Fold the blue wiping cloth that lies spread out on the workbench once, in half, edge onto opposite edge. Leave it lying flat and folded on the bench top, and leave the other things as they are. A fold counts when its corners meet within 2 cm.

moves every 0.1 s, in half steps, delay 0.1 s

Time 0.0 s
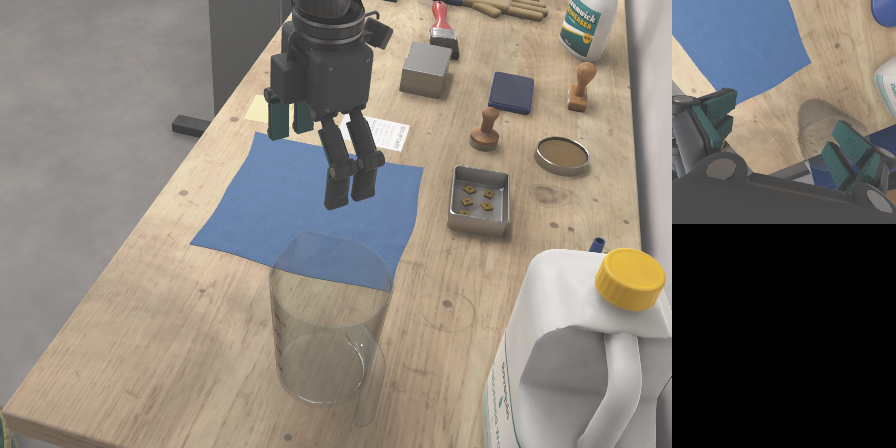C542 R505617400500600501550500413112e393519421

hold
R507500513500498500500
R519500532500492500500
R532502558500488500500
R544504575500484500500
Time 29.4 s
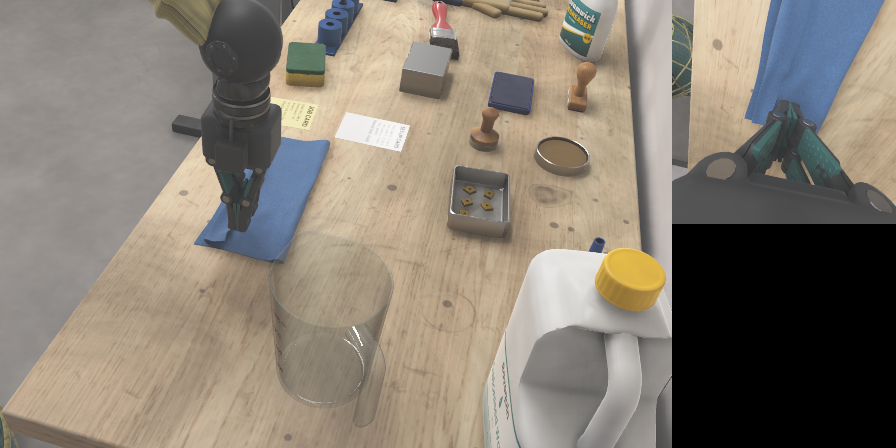C542 R483654422500600500597500477000e387531456

R485516504e497500503
R472506505e485492504
R469500506e479480489
R469500508e479474476
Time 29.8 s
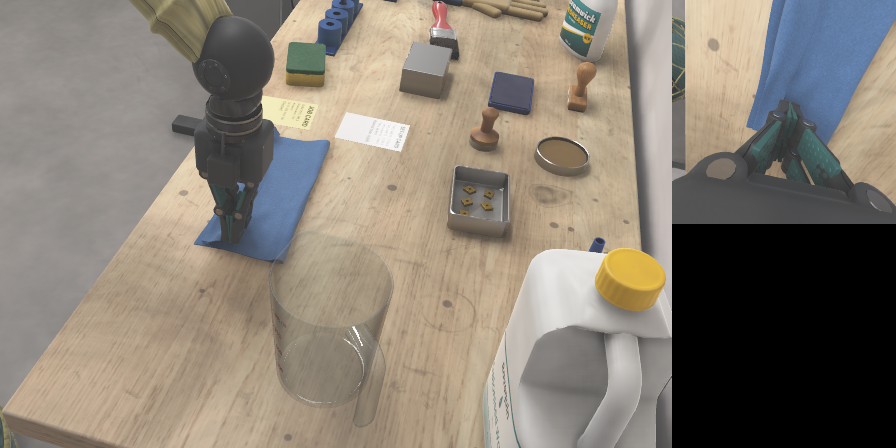C542 R479658423500600500597500476000e386530455

R469502508e479480483
R469502508e480484493
R467502509e481484490
R471500508e481484490
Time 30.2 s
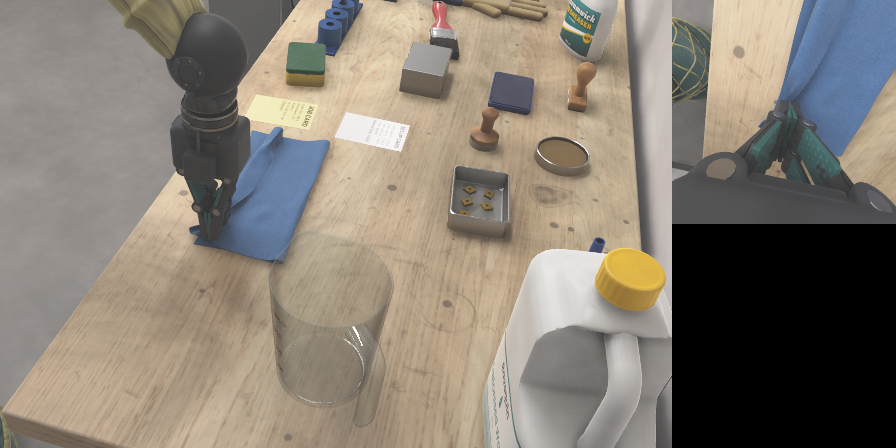C542 R472659425500600500597500476000e381526452

R482502503e489492497
R494502502e498498499
hold
hold
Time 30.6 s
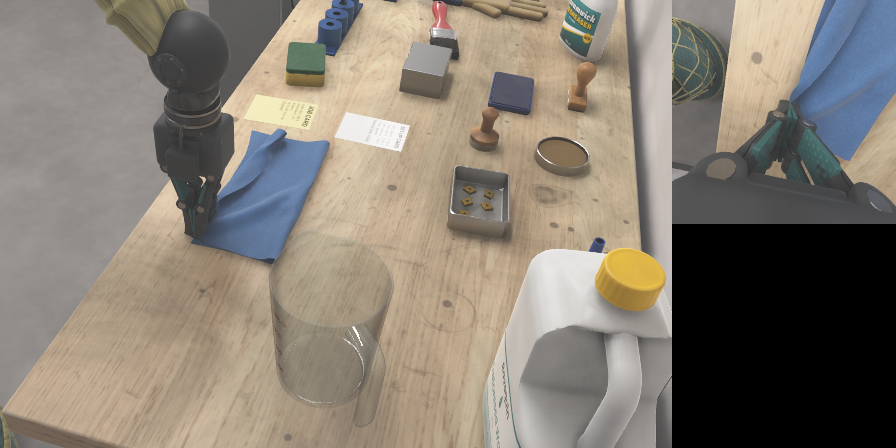C542 R469659426500600500597500476000e380525451

hold
hold
hold
R503500495
R505500488
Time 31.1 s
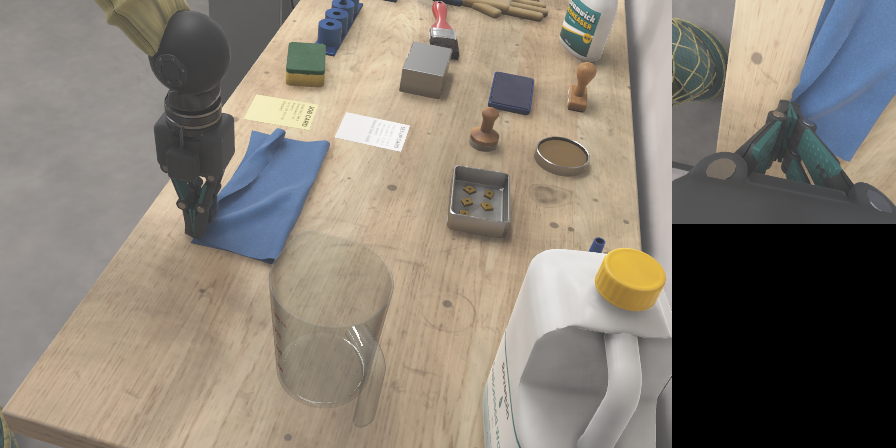C542 R469659426500600500597500476000e380525451

R507500486
R507500488
hold
hold
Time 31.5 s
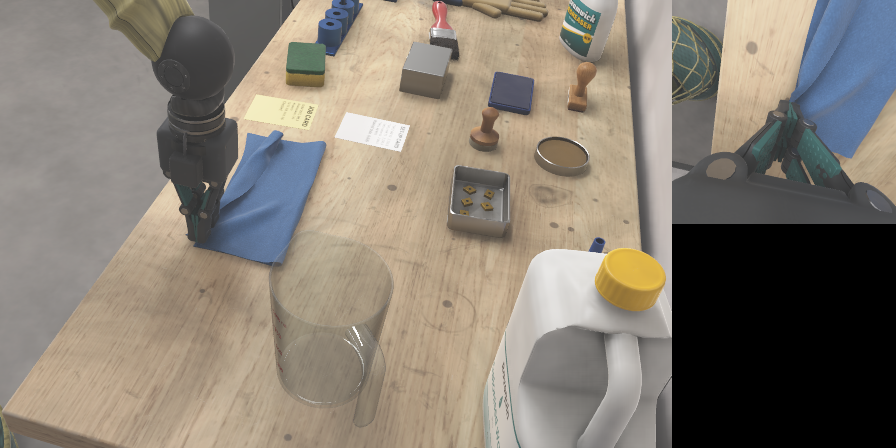C542 R471659423500600500597500476000e382525450

R500498500
hold
R500500500
hold
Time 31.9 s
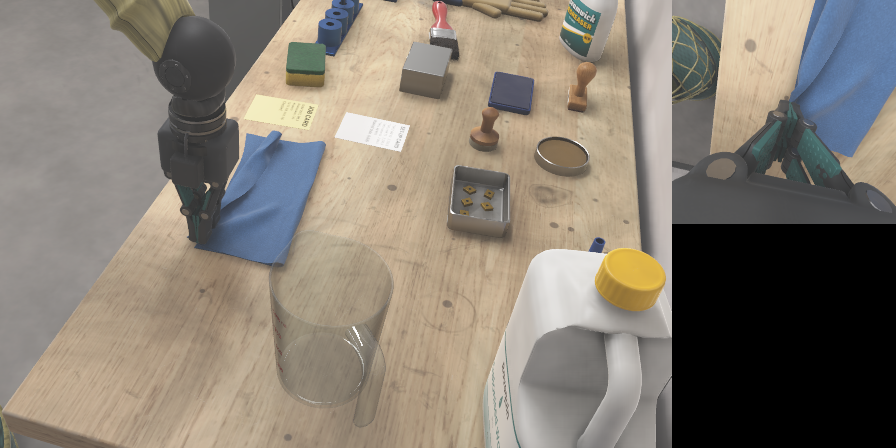C542 R471659423500600500597500476000e382525450

R501494502
R501482502
R503468510e480492503
R509454520e477490500
R518450539500502500500e479488497
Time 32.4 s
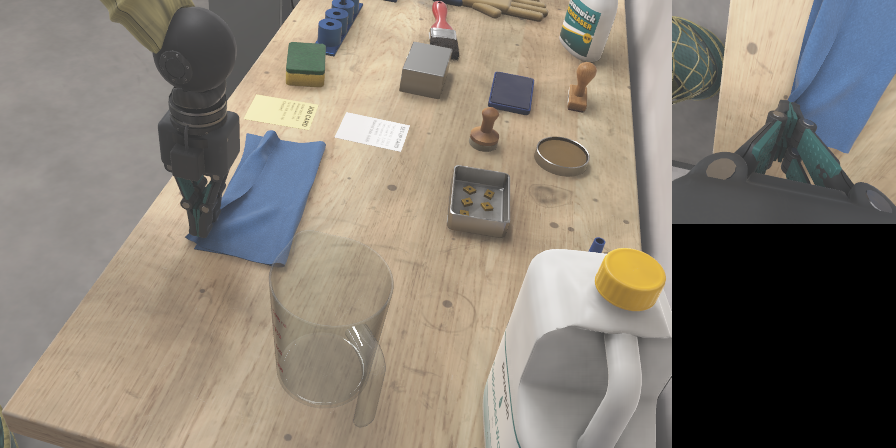C542 R471656424500600500597500476000e380524450

R528456559500506500500e489492497
R536464573500510500500e499502504
R539476579500510500500e508510508
R541488580500508500500e518512506
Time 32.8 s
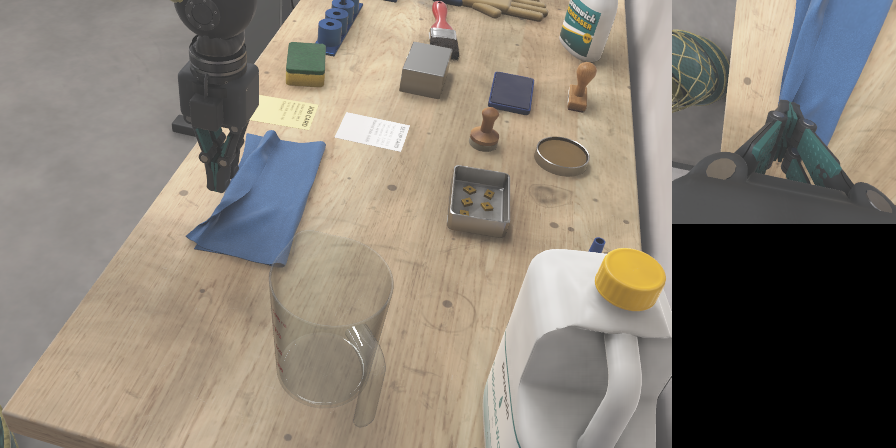C542 R478645438500600500596500471000e377524451

R542498582500508500500e525516510
R540506583500508500500e529522515
R540510585502506499500e530526519
R536514575502506499500e529526515
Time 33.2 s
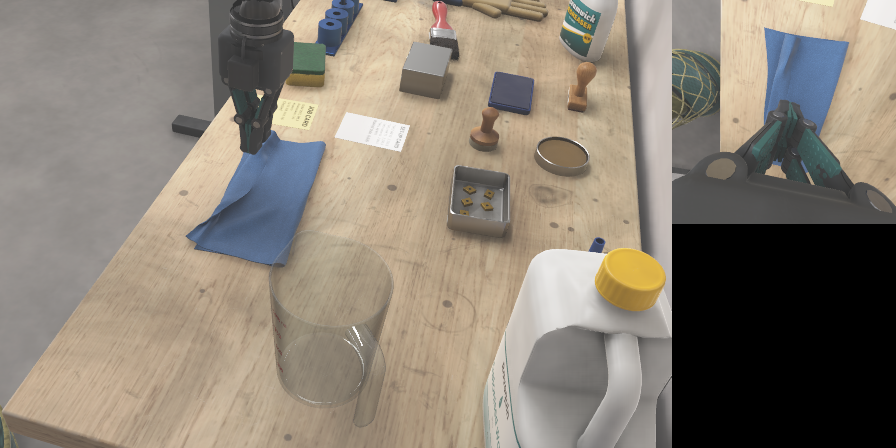C542 R487645456500600499594500466000e383529455

R528514559502506499500e524524514
R518512537502504499500e516518512
R508504516e506506507
hold
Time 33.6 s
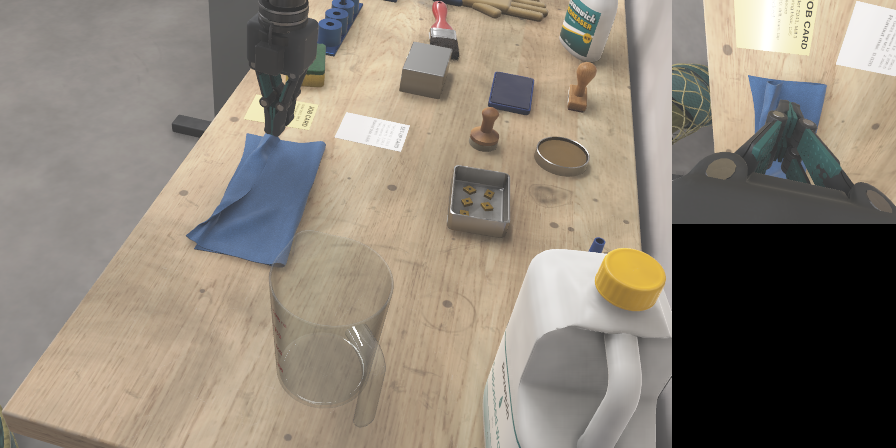C542 R492648467499600500593501462000e387533458

hold
hold
R502510501
R504520501500498500500
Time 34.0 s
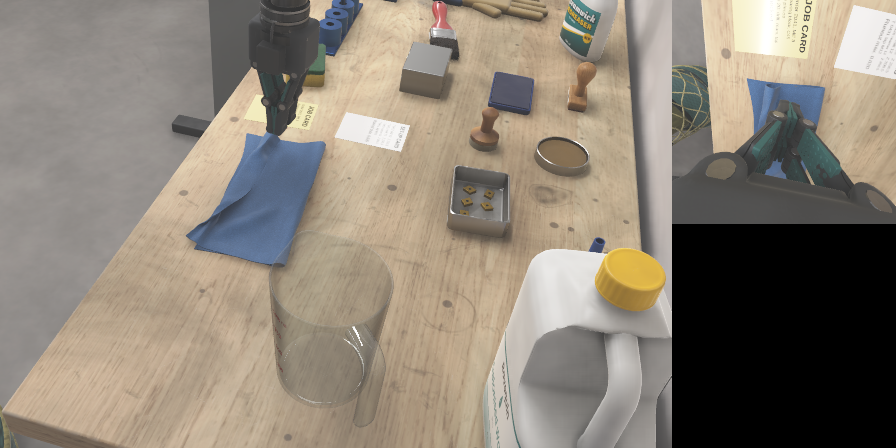C542 R492647467500600500593500462000e387533458

R505532503500496500500
R503536505500496500500e516512500
R497532505499494498500e512508499
R491522504499494498500e502504501
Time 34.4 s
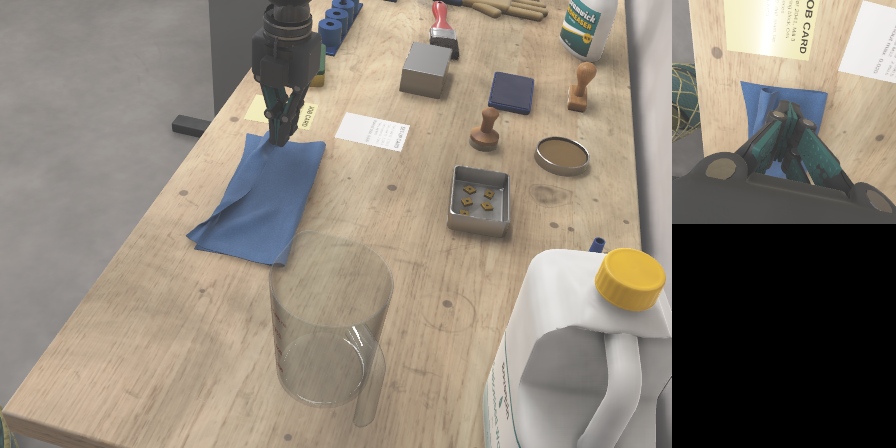C542 R493654468500600500593500465000e390535459

R480512509e491498506
R470504512e481492505
R466502511e480484495
R464504511e483484492
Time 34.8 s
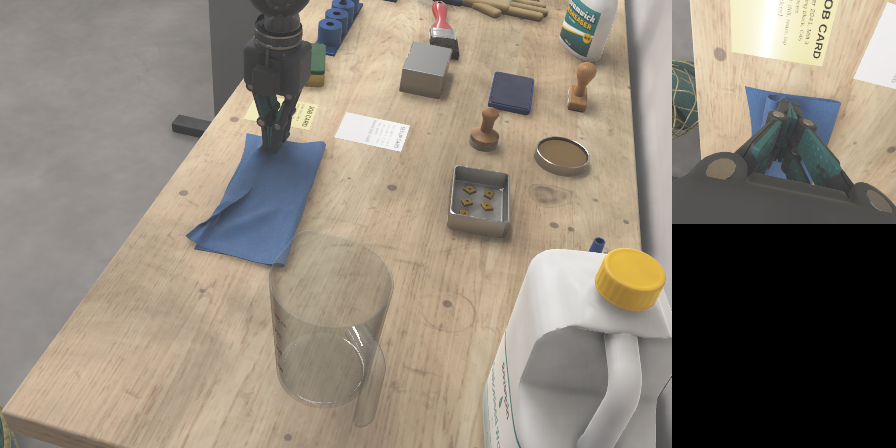C542 R489657470500600500594499467000e387534459

R466506511e487484489
R466506513e485486491
R464506513e487486489
R468504512e485486491
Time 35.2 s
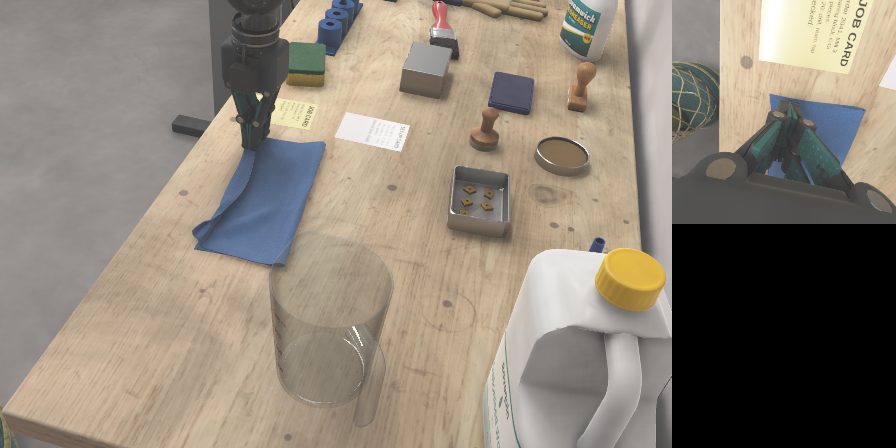C542 R482659472501600500594499467000e385531457

R481500507
R492500502
hold
R500500500
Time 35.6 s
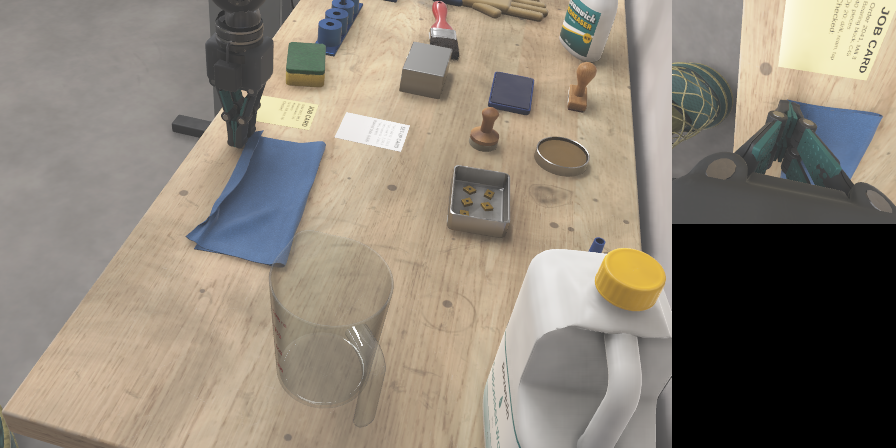C542 R477659474501600500594499467000e382529457

hold
hold
R504488499500498500500
R510478499500494500500
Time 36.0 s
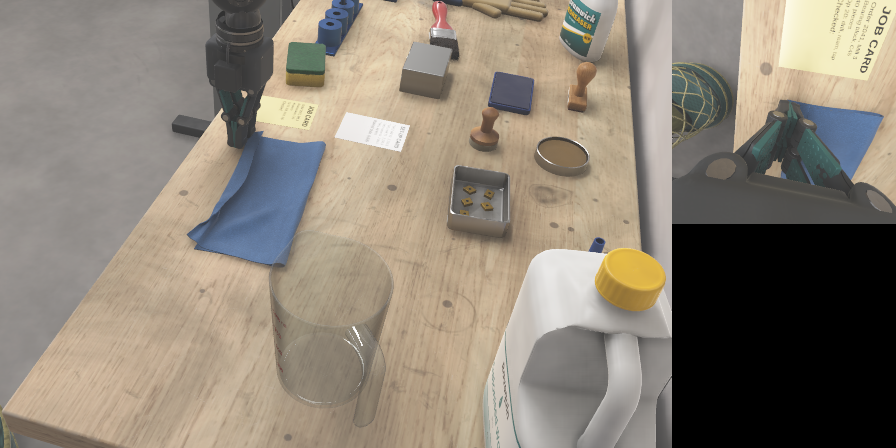C542 R478658474500600500595500467000e382529456

R526474497500492500500
R544478493500490500500
R551496491501488502500e536518495
R549512491501488502500e536528511
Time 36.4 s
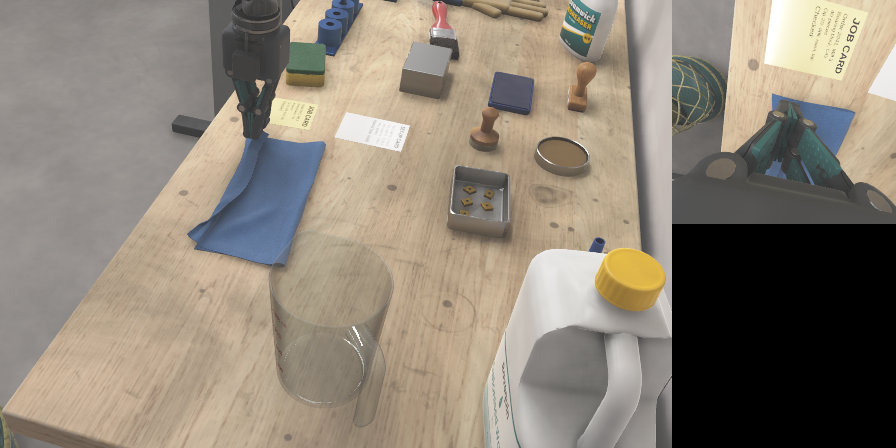C542 R486654472500600500597500475000e387531455

R532524498500490500500e528524513
R513528501499492498500e518514506
R490518503e501502502
R476506504
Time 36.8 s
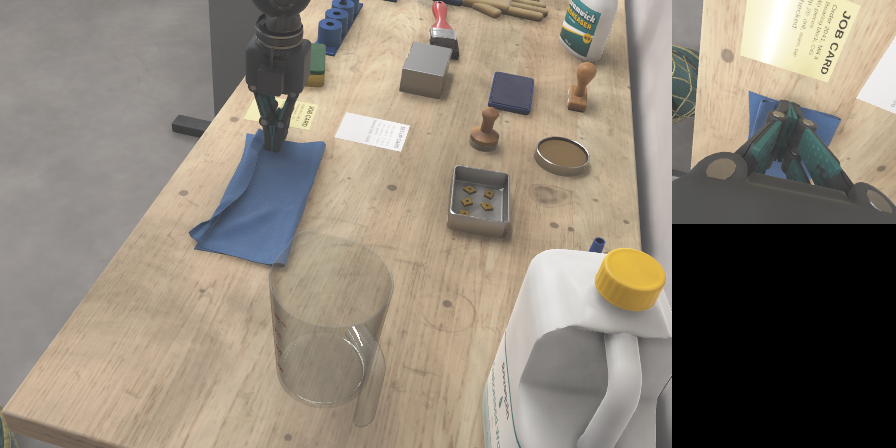C542 R490659472500600500598500480000e391534456

R469498506
R467498507
R469500506
R472500505
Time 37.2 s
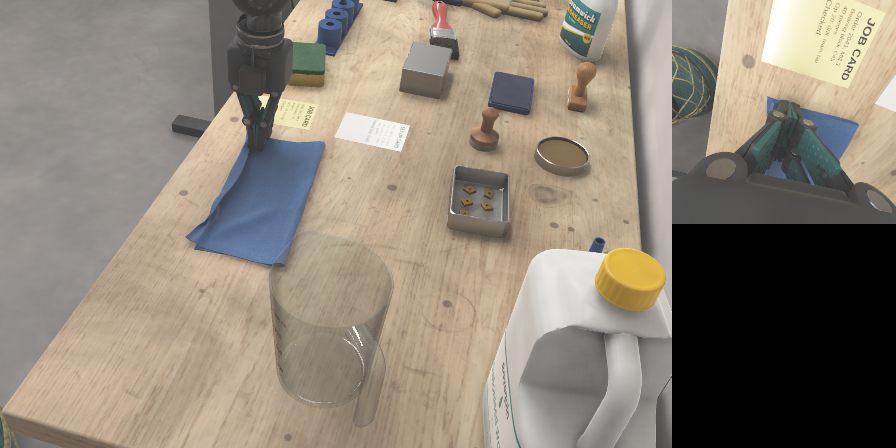C542 R484659473500600500598500480000e387533458

R483500505
hold
R498500501
hold
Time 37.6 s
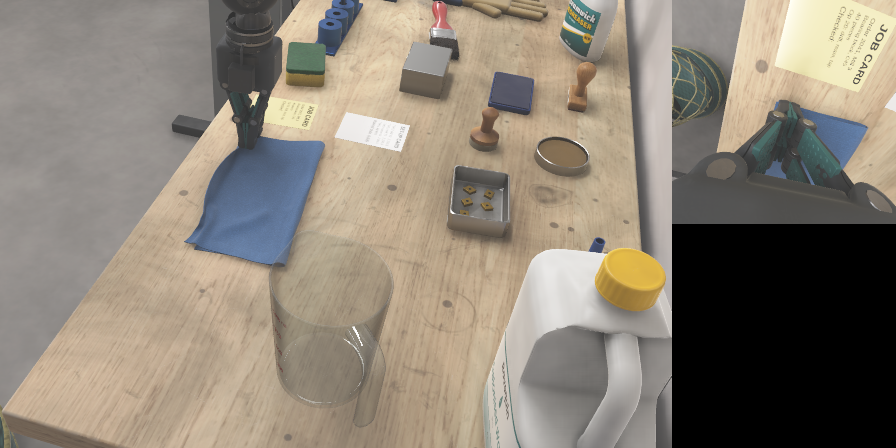C542 R481659474500600500598500480000e384531459

hold
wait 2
R500502500
R500504500
R500504500e505500495
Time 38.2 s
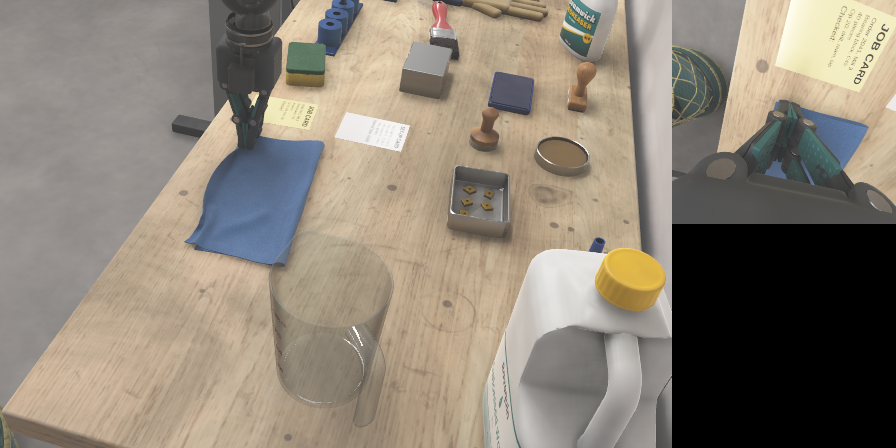C542 R481660474500600500598500480000e384532459

hold
hold
R500496500
R500486500
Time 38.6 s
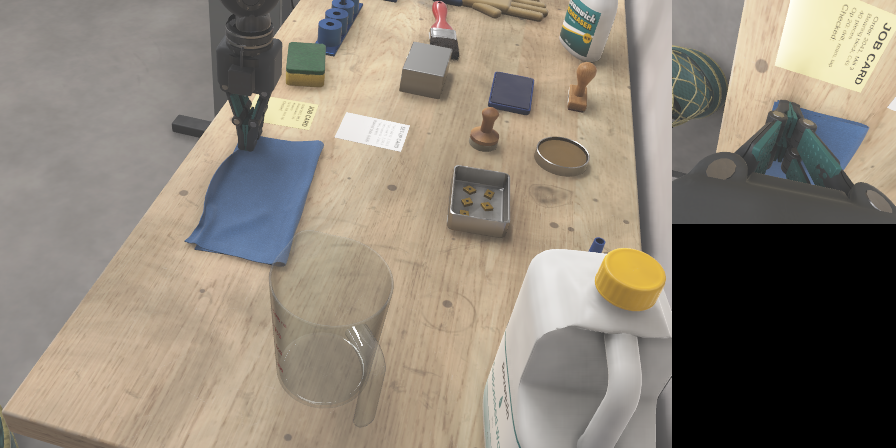C542 R481660474500600500598500480000e385531458

R499470496
R499450488e481480484
R501434479500500500535e477472475
R502432460e477470469
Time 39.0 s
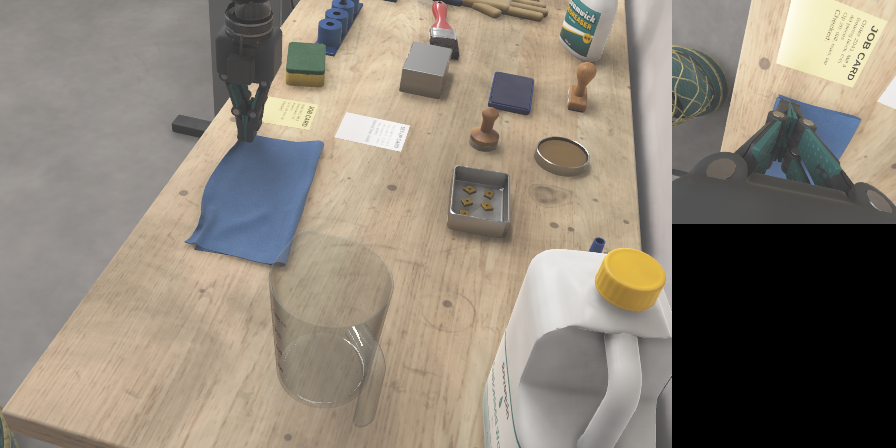C542 R481654473500600500598500480000e382529456

R503436441500500500540e482468461
R501450423500500500540e483476473
R501464415500500500540e484486486
R502476413498500501540e494490483
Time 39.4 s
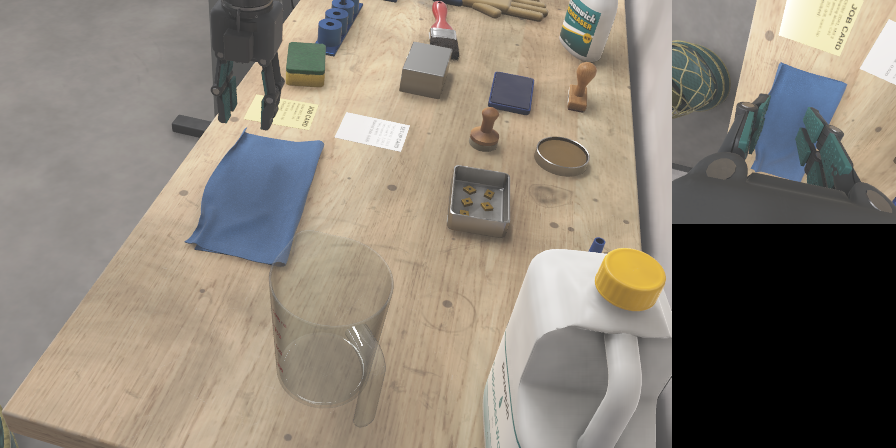C542 R481640460500600500598500480055e377522450

R503484408498500501533e498496492
R504490404e505496488
R504494410e509498487
R502498427e509504502
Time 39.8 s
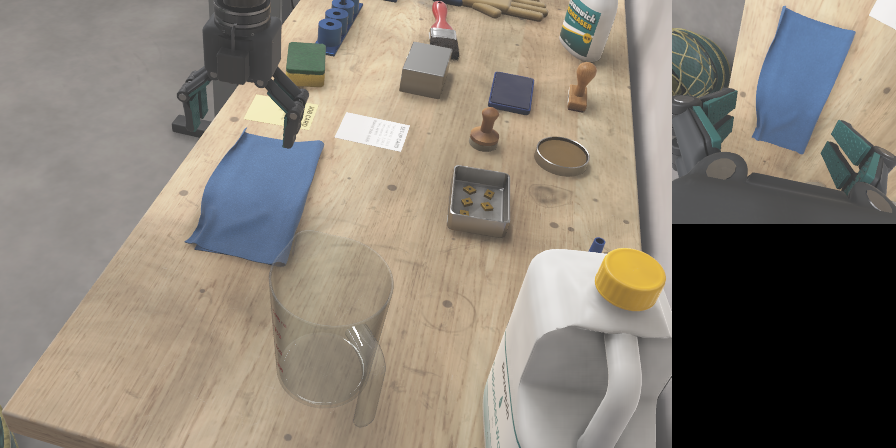C542 R482636440500600500598500481112e376521446

R501500448e507504502
R500500475e504502499
Re502502501
hold
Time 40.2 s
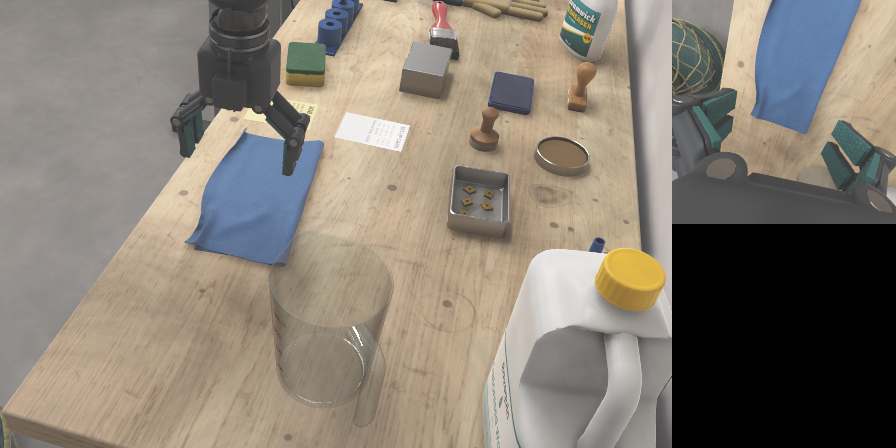C542 R482636428500600500598500481112e378521445

hold
hold
hold
hold
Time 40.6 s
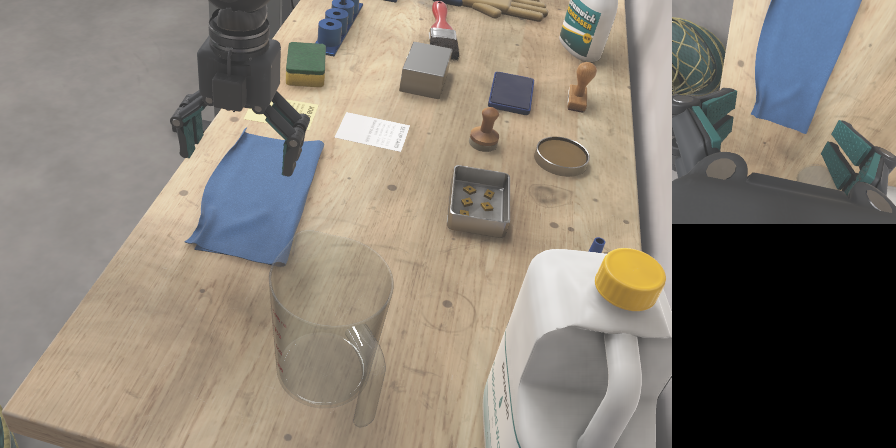C542 R482636428500600500598500481112e378521445

hold
hold
hold
hold
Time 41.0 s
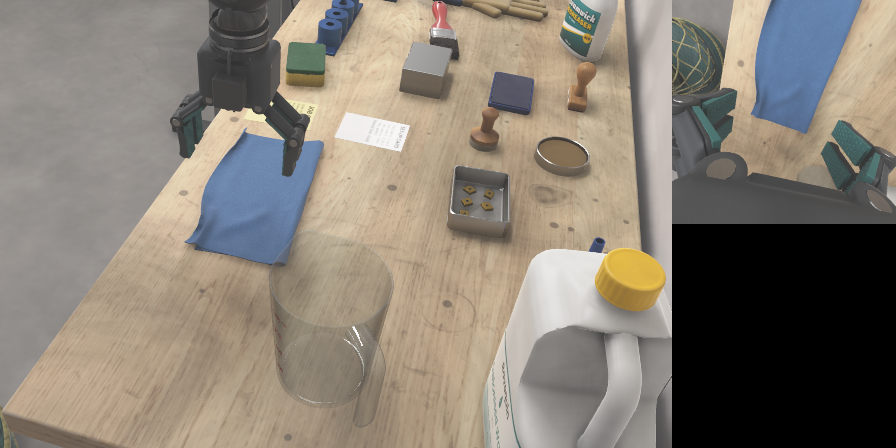C542 R482636428500600500598500481112e378521445

hold
hold
hold
hold
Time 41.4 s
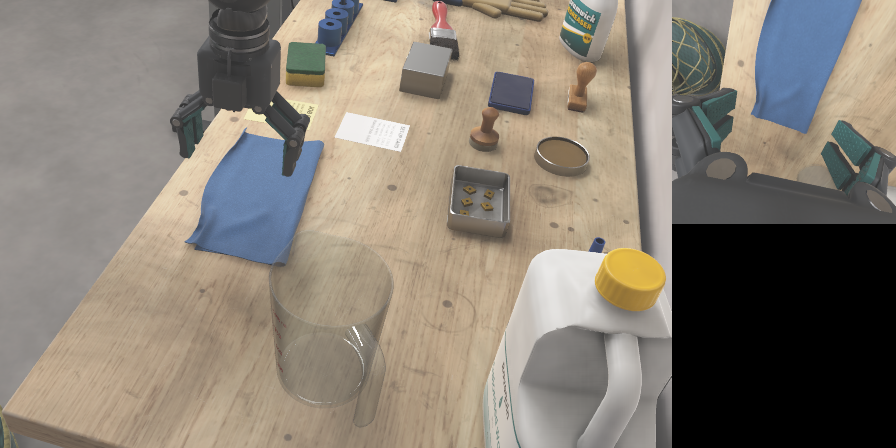C542 R482636428500600500598500481112e378521445

done
